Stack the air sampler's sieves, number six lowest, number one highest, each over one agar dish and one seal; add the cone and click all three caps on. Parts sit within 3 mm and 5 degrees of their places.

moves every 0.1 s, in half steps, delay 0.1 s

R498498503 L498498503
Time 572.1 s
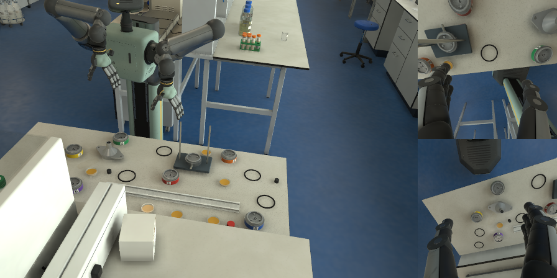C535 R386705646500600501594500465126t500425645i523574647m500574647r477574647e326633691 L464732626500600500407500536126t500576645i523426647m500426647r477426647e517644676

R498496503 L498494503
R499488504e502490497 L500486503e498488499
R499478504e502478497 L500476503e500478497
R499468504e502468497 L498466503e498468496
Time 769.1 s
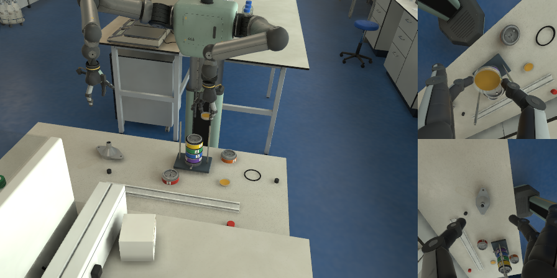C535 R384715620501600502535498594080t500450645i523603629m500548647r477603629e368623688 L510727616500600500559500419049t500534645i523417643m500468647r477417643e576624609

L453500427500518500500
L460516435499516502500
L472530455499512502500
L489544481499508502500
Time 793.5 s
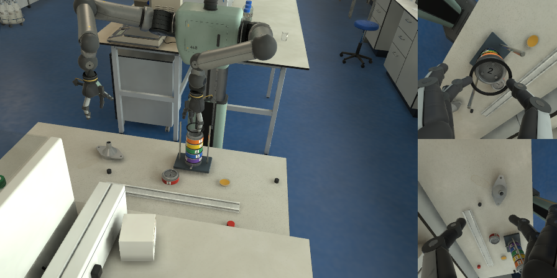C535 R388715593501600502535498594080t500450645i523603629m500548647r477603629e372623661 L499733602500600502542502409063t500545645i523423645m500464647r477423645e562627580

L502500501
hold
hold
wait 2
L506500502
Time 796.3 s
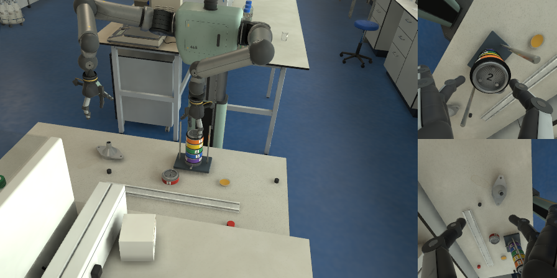C535 R388715593501600502535498594080t500450645i523603629m500548647r477603629e372622660 L499740601499600502542502409082t500551645i523399631m500451647r477400632e560631580

L508468496496500499500i500498498
L517450488496502499500t500496500m500503500r500497497
L534438476498508499500t500495500m500505500
L548434462500514500500t500496500
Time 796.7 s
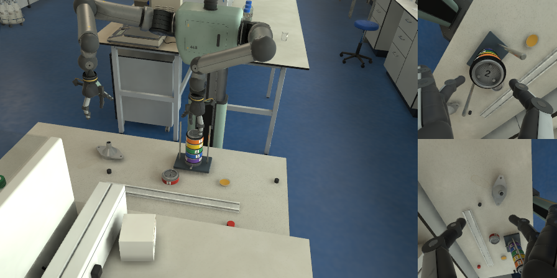C535 R388715593501600502535498594080t500450645i523603629m500548647r477603629e372622660 L502733599500600500541500409080t500549645i523400631m500452647r477401632e566624581

L561440451500518500500t500499500i500498498m500504500r500497497
L567452444500520500500t500495500i500501500m500509500r500499499
L572466437500522500500t500501500i500498498m500501500r500496496e576472519
L576480435500522500500t500499500m500502500r500496496e571482520
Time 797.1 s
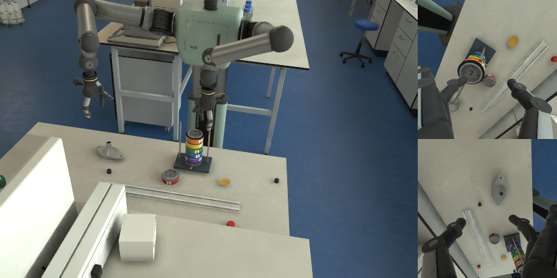C535 R388715593501600502535498594080t500450645i523603629m500548647r477603629e372623660 L515721587500600500528500404069t500546645i523402633m500459647r477402633e584616584

L575492437500520500500i500496496m500497500r500496496e565494518
L572506437500518500500i500496496e556506513
L566526445500516500500r500494494e539516508
L556548455500512500500
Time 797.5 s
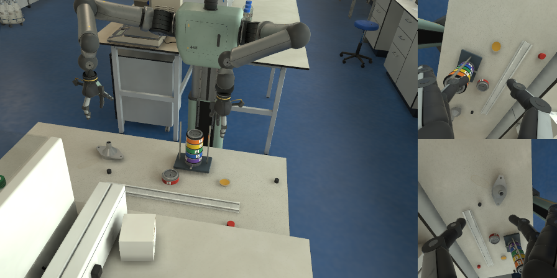C535 R388715593501600502535498594080t500450645i523603629m500548647r477603629e372623661 L532722572500600500512500401071t500546645i523402633m500457647r477402633e597616588

L539572470498506499500i500496496m500499500
L525588481r500496496
L512596494
L504600501
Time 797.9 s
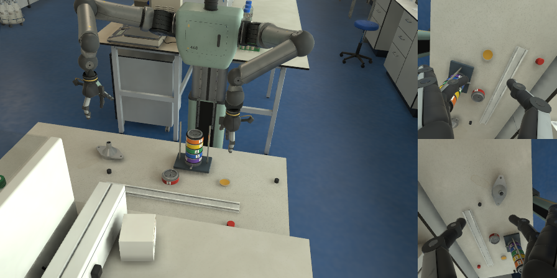C535 R388715593501600502535498594080t500450645i523603629m500548647r477603629e372623661 L537738567500600500509500400072t500546645i523402633m500456647r477401632e597627585

L503600502i500496496e487578484
L503598502i500494494e495592491
Re502500494 L503600502r500496496e494594495
L503594502
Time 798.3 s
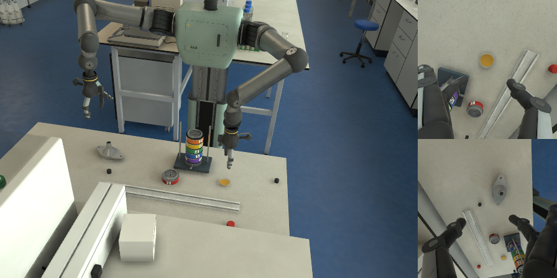C535 R388715593501600502535498594080t500450645i523603629m500548647r477603629e372623661 L537760567500600501509500400072t500546645i523402633m500456647r477402633e595646582

L503588502i500496496
L503570502r500496496
L502552504e489550504
L503532502e498540506
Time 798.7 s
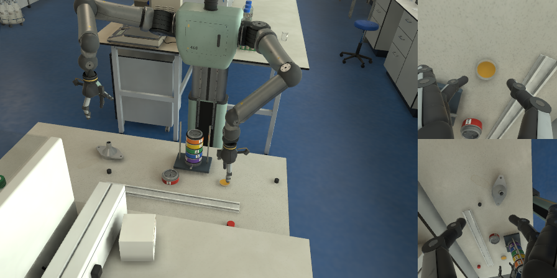C535 R388715593501600502535498594080t500450645i523603629m500548647r477603629e372623661 L537779567500600500509500400072t500546645i523401633m500456647r477402633e592658583

Le500520503
L502500501i500496496r500496496
L502498501500500500500
hold
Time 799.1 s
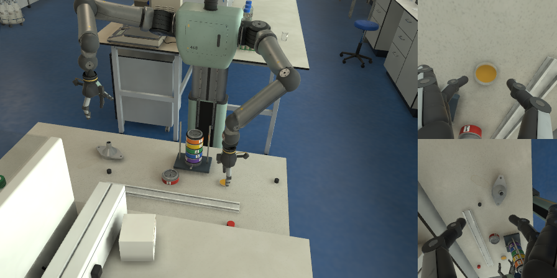C535 R388715593501600502535498594080t500450645i523603629m500548647r477603629e372623661 L538780567500600500509500400072t500546645i523402633m500456647r477402633e592660583

hold
Li500496496r500496496
L500502503
L499520504
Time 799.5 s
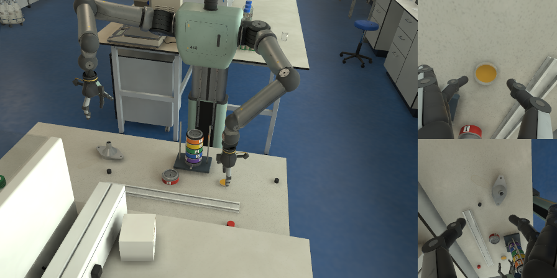C535 R388715593501600502535498594080t500450645i523603629m500548647r477603629e372623661 L537781567500600500509500400072t500546645i523402633m500456647r477403634e592660583

L499538504t500499500m500502500r500495495
L502534504t500495500m500505500
L500522503t500492500m500508500
Lt500489500m500511500
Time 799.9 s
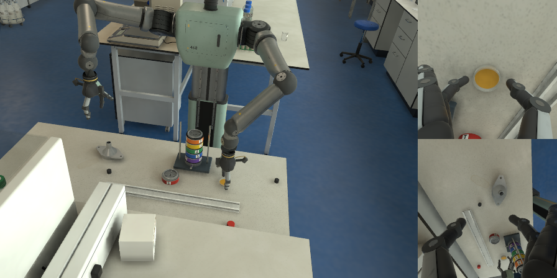C535 R388715593501600502535498594080t500450645i523603629m500548647r477603629e372623661 L537788567500600500509500400064t500542645i523402633m500460647r477402633e590665584

L503500502t500488500m500512500
Lt500488500m500512500
Lt500498500m500501500
Lt500497499i500496497m500508498r500496497
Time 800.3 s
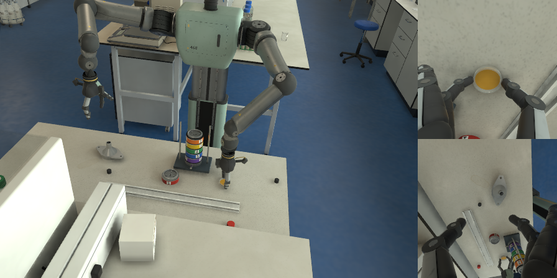C535 R388715593501600502535498594080t500450645i523603629m500548647r477603629e372623661 L537788567500600500509500400051t500535646i523402633m500466647r477402633e590665584

Lt500493498i500499500m500515496r500499499
Lt500490497i500503503m500519495r500503503
Lt500489498i500507506m500517496r500507505
L502496501t500488498i500508506m500518496r500506505
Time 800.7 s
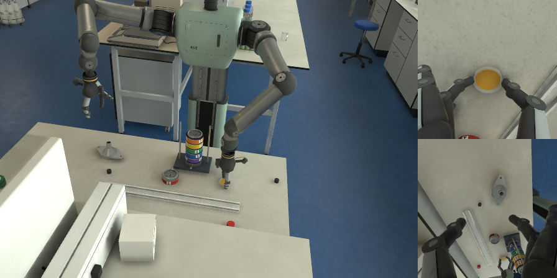C535 R388715593501600502535498594080t500450645i523603629m500548647r477603629e372623661 L537788567500600500509500400049t500535645i523404635m500469646r477404635e590665584

L502476501r500507505
L502450501i500504503r500507504
L500424503
L500406503r500505503
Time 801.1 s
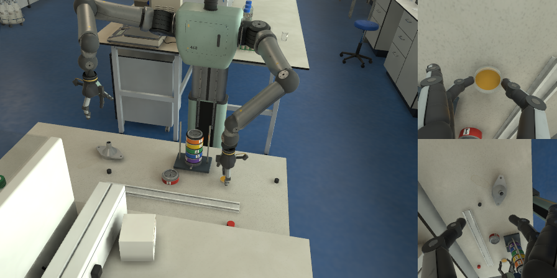C535 R388715593501600502535498594080t500450645i523603629m500548647r477603629e372623661 L537778567500600500509500400049t500535645i523411640m500469647r477413640e593659583

L502396501r500507504e524434499
L502390501500500500500e518432499
L500388500e519436502
L500390503e518442506
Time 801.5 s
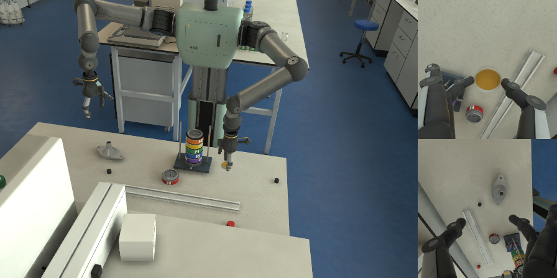C535 R388715593501600502535498594080t500450645i523603629m500548647r477603629e372623661 L537751567500600499509499400049t500535645i523411640m500469647r477419644e599644584

L500392503502498501500e514442508
L500390503502496501500e508438509
L496390505500490500500e503428510
L489400511501486498500r500502500e488424509
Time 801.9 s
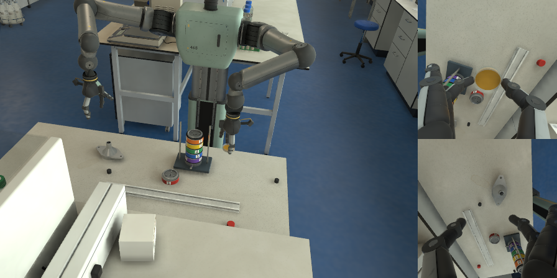C535 R388715593501600502535498594080t500450645i523603629m500548647r477603629e372623661 L536728568499600499514499401049t500535645i523411640m500469647r477420644e603630586

L474418523501484498500e475426506
L460446537500484500500e466446501
L445474551500484500500r500501501e452474490
L432494561503482500500
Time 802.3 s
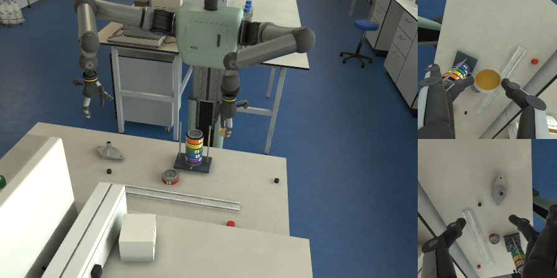C535 R388715593501600502535498594080t500450645i523603629m500548647r477603629e372623661 L528718575500600499525499403049t500535645i523411640m500469647r477421644e596618587

L426504569503482500500
L421506571500482500500
L421512575500482500500
L423520572500484500500e410514485
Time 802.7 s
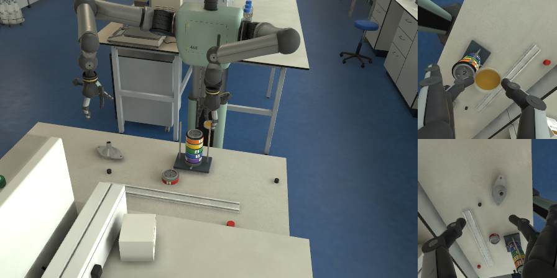C535 R388715593501600502535498594080t500450645i523603629m500548647r477603629e372623661 L511720590501600500538499408049t500535645i523411640m500469647r477422645e578620582

L439536559499490502500e419524490
L455548544e435534492
L476548527
L491538511
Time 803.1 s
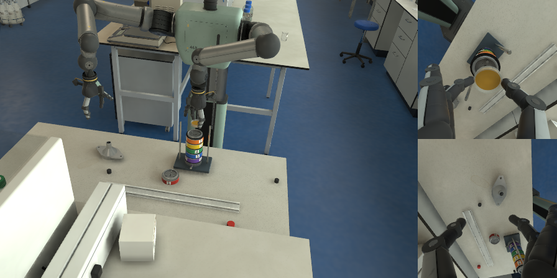C535 R388715593501600502535498594080t500450645i523603629m500548647r477603629e372623660 L500729600500600499542499409048t500535645i523411640m500469647r477422645e563626580

L502520504
L503506502
hold
hold
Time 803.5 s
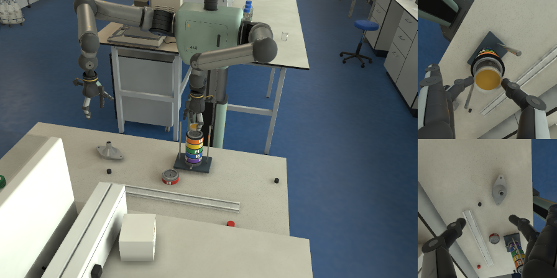C535 R388715593501600502535498594080t500450645i523603629m500548647r477603629e372623661 L500732600500600499542499409048t500535645i523411640m500469647r477422645e563628580

hold
hold
L504506501
L504514501
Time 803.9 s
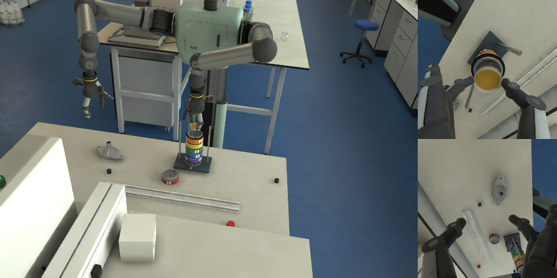C535 R388715593501600502535498594080t500450645i523603629m500548647r477603629e372623661 L500733600500600499542499409048t500535645i523411640m500469647r477422645e563629580

L502522501
L502526501
L503522502
L503516502
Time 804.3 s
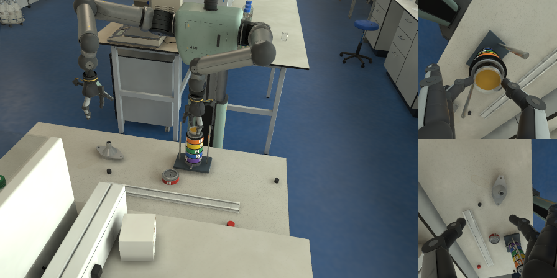C535 R388715593501600502535498594080t500450645i523603629m500548647r477603629e372623661 L500738600500600500542500409048t500535645i523411640m500469647r477422645e562633579

hold
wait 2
Lt500494499m500509498
L502500501t500501500m500501500
Lm500499500
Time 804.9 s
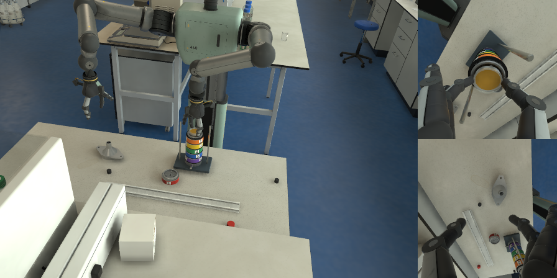C535 R388715593501600502535498594080t500450645i523603629m500548647r477603629e372623661 L500739600500600499542500409049t500535645i523411640m500468647r477422645e561633579

L503500502t500501500
Lm500499500
Lt500501500
Lt500505500i500499499m500495500r500498499
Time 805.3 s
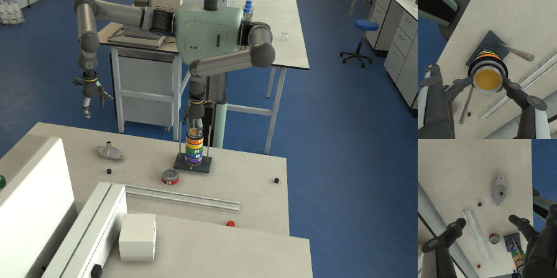C535 R388715593501600502535498594080t500450645i523603629m500548647r477603629e372623661 L500739600500600499542500409053t500537645i523411640m500466647r477422645e561634579

Lt500508500i500493495m500491500r500487493
Lt500506500i500494496m500493500r500482489
Lt500503500i500489491r500482488
Lm500499500r500488491
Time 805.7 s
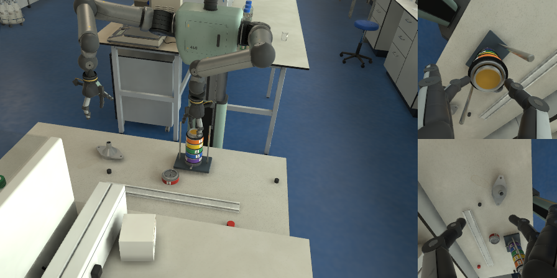C535 R388715593501600502535498594080t500450645i523603629m500548647r477603629e372623661 L500739600500600499542500409066t500543645i523407637m500459647r477409638e561634579

Li500493494r500492493
R513504500499504502500t500496500m500504500 Li500495496r500495496
R529514495496510502500t500493500m500507500
R549528490496516502500t500490500m500510500 L504488501r500498499
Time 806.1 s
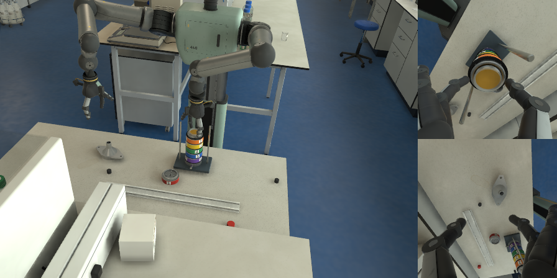C535 R390716593501600501537498593083t500449645i523603629m500550647r477603629e372623660 L500739600500600499542500409066t500543645i523398630m500459647r477399630e561634579

R565538485499524502500 L507466498501500498500
R575546483499530502500 L517446495t500504500m500497500
R578548482497532500500 L530438491t500507500m500493500
R576546484498532499500e527512440 L548440482502502501500e558452510
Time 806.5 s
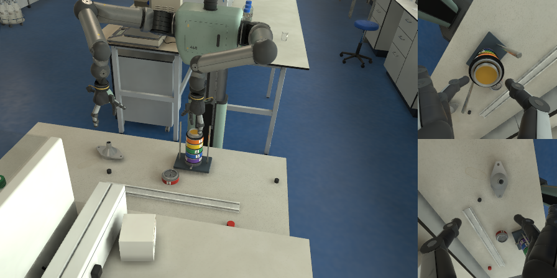C535 R406727588499600500557500582100t500441645i523603629m500558647r477603629e376626649 L503729599501600500542500409071t500545645i523398629m500456647r477397629e567627580

R576544484498534499500 L568448472502506501500e578458514
R575544483500534500500 L583460466500510500500
R572544483500534500500 L591476462500512500500
R569542483497534500500 L593484459500514500500
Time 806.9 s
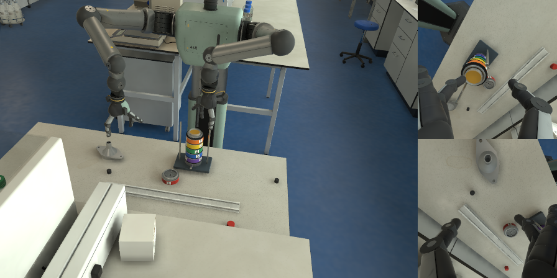C535 R420736585500600501574500567101t500440645i523603629m500558647r477603629e383630636 L517721592500600500537500407079t500549645i523398629m500452647r477398629e587620584

R568542485498534499500 L595488460500514500500
R568542485498534499500 L595488460500514500500e591494536
R567542486500534500500 L594488462500514500500
R566542484499534502500 L595488460498514499500
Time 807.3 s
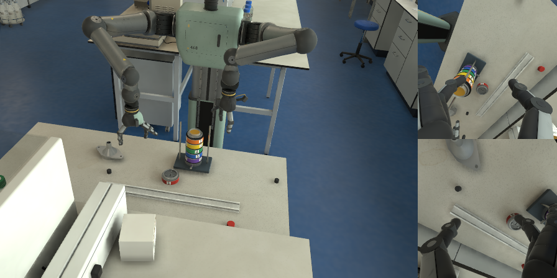C535 R435746581500600501589500546101t500440645i523603629m500558647r477603629e391637625 L537719583499600500527500404079t500549645i523398629m500452647r477398629e608619592

R569544483497534500500e554534451 L596488459498514499500
R572546483498534499500 L593488459500514500500e565506544
R572548483498534499500 L595488460500514500500e558506543
R575548483498534499500 L592488461498514499500e547502540
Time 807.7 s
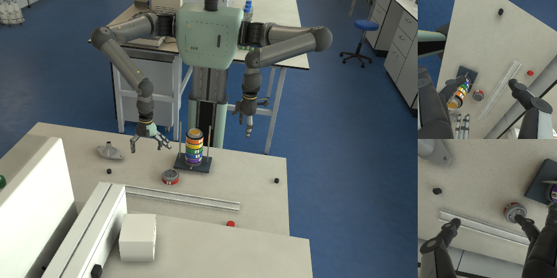C535 R451756577500600501598500521101t500440645i523603629m500558647r477603629e404645614 L558716573499600500516500401079t500549645i523398629m500452647r477398629e624621602

R575552483500532500500 L591488462498512499500
R572550483497530500500 L589486461498512499500
R565548485497526500500 L591490462500512500500
R553544488498516499500 L587492464500512500500
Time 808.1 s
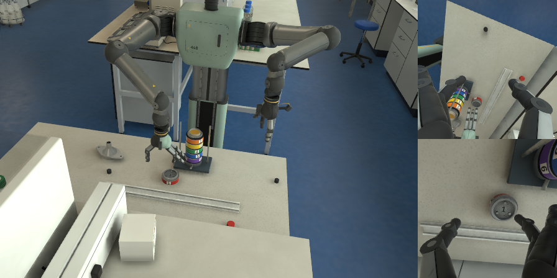C535 R467768572500600500600500496101t500440645i523603629m500558647r477603629e418657607 L578714564499600500506500400079t500549645i523398629m500452647r477398629e633623611

R533536493498506499500 L579494468500510497500
R517522498 L562498473500506497500
L542506482498502499500
R498500503 L525508491e498498499
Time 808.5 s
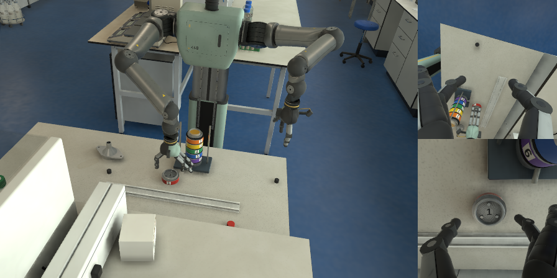C535 R474775571500600500600500491101t500440645i523603629m500558647r477603629e423661606 L595714556499600501500501400079t500549645i523398629m500452647r477398629e637626614

R498498503500500500500 Le495494496
hold
hold
hold
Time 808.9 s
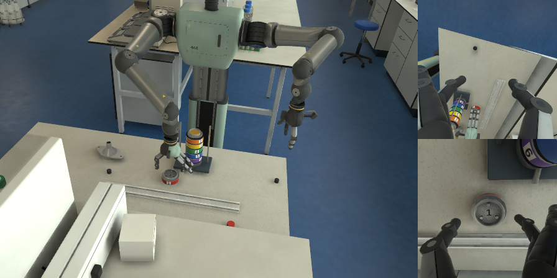C535 R474775571500600500600500491101t500440645i523603629m500558647r477603629e424661606 L597715555500600500500500400079t500549645i523398629m500452647r477398629e637625615

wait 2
R496500502 L495498503
L492496504
hold
R499498502 L498498503
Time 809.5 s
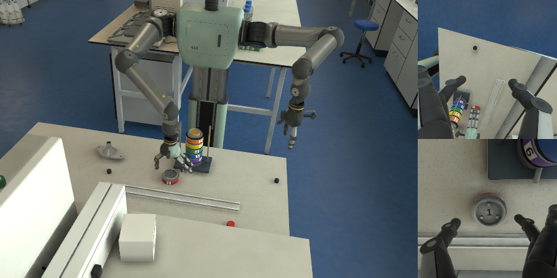C535 R474775571500600500600500491101t500440645i523603629m500558647r477603629e423661606 L596715555500600500500500400079t500549645i523398629m500452647r477398629e636625614

hold
R499498502
R499508502
R502522501
R503534502
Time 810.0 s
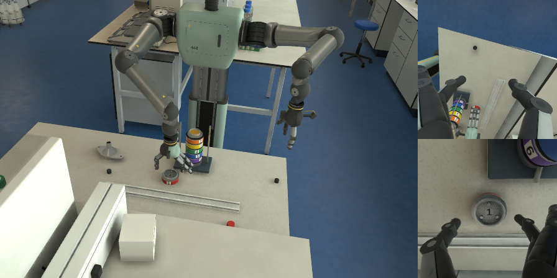C535 R474777570500600500600500491101t500440645i523603629m500558647r477603629e425663606 L596715555500600500500500400079t500549645i523398629m500452647r477398629e637625614

R503544502t500501500
R500538503t500505500m500497500
R500522503t500508500m500493500
R497508500t500511500m500490500
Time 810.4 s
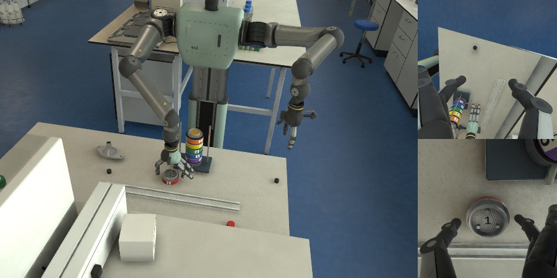C535 R475785570500600500600500491094t500444645i523603629m500556647r477603629e428668607 L596715555500600500500500400079t500549645i523398629m500452647r477398629e636625614

R498502503t500509500m500489500
Rt500507500m500489500
Rt500505500m500501500
Rt500498500i500499501m500494500
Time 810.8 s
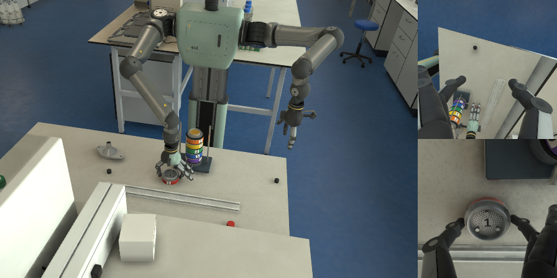C535 R475786570500600500600500491080t500450645i523603629m500548647r477603629e428669607 L596715555500600500500500400079t500549645i523398629m500452647r477398629e636625614

Rt500506501i500495505m500481499r500497503
Rt500514500i500494505m500469496r500494505
Rt500518499i500494505m500471495r500492506
Rt500524497i500494505m500469493r500494505
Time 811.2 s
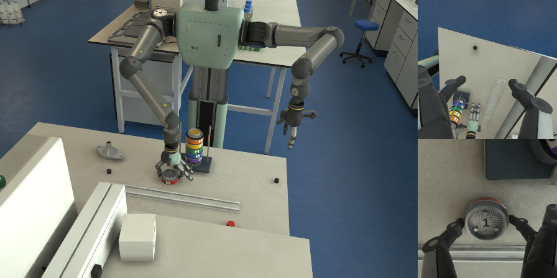C535 R475786570500600500600500491077t500449645i523598633m500543647r477599633e428669607 L596715555500600500500500400079t500549645i523398629m500452647r477398629e636625614

R499484502498500499500i500494505r500494505
R499460502i500493505m500469493r500493505e492472494
R499434502t500522498m500467493r500494504
R499412502
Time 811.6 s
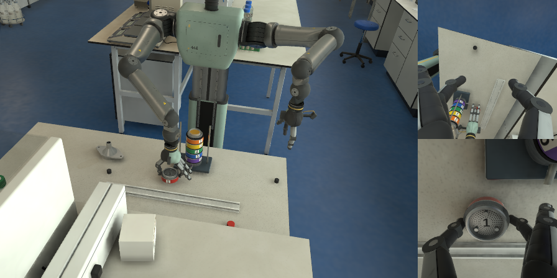C535 R474780570500600500600500491076t500451645i523591639m500545647r477591639e425663606 L596715555500600500500500400079t500549645i523398629m500452647r477398629e636625614

R500400503500498500500t500521498i500496502r500496502
R502392504500492500500
R503392505500484500500i500495503r500496502e487430497
R503392505500476500500i500495503r500495502e491426498 Le495498493
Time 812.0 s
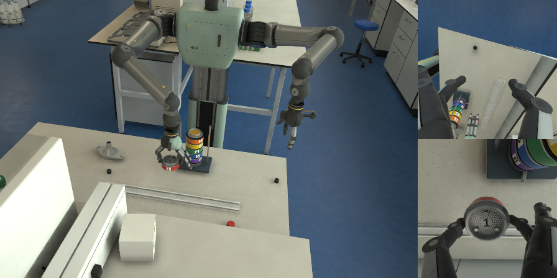C535 R475758571500600499600500496076t500451645i523586641m500545647r477586642e419649606 L596715555500600500500500400079t500549645i523398629m500452647r477398629e637625614

R504392508502468501500
R507394511503466500500r500495502
R512396514501464498500i500499500r500496502e502420507
R517400521500464500500e511410509
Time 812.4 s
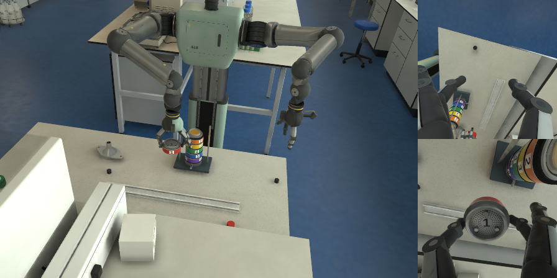C535 R476735572500600499598500520076t500451645i523582644m500545647r477580644e417632607 L596715555500600500500500400079t500549645i523398629m500452647r477398629e637625614

R526414531502466501500e515430507
R538430543503466500500i500498501e518452504
R549454554501466498500e529452502
R556474565500466500500e540456498
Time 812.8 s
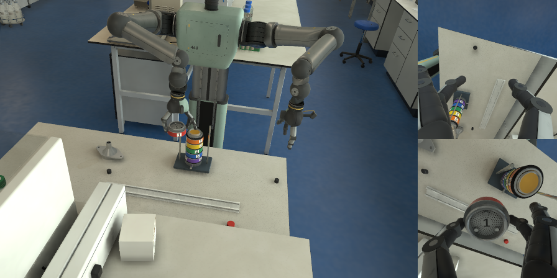C535 R485718581501600500588500548076t500451645i523580644m500544647r477578645e421619609 L596715555500600500500500400079t500549645i523398629m500452647r477398629e637625614

R560494573500468500500e547476492
R565508576500470500500e548496484
R553526562500474500500e548512482
R538544545501478498500
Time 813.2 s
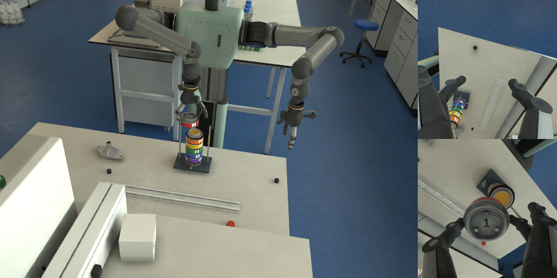C535 R497718595500600499576500565076t500451645i523579645m500544647r477578645e431616606 L596715555500600500500500400079t500549645i523398629m500452647r477398629e636625614

R520548526501486498500
R508542516
R503526510
hold
